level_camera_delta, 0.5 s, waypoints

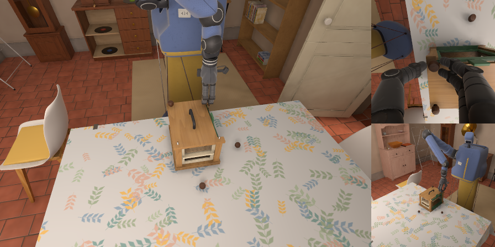R 97 585 717, -1 100 0, 7 0 -100, 28, tips 0 -27 176, 15 24 177, -15 23 177. Base. Camera 785, 0 73 68, 100 0 0

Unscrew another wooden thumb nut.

R501500500499579500503t500499500i500502501m500502500 B500500500
